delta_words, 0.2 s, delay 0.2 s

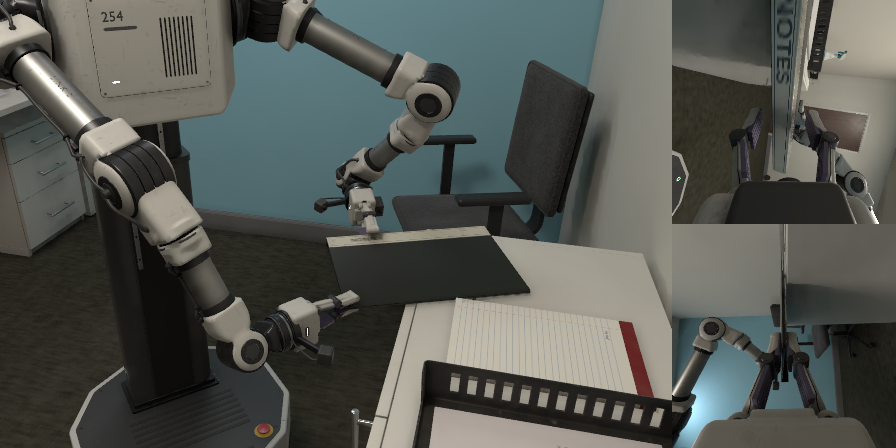R 28 619 925, 80 -1 60, 1 100 0, 6. L 78 611 1149, 15 26 -95, 4 -97 -26, 56. Camera 623, 0 45 89, 100 -1 0

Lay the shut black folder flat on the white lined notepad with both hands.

R right 0 tipaway 0 close 5 L right 0 close 40
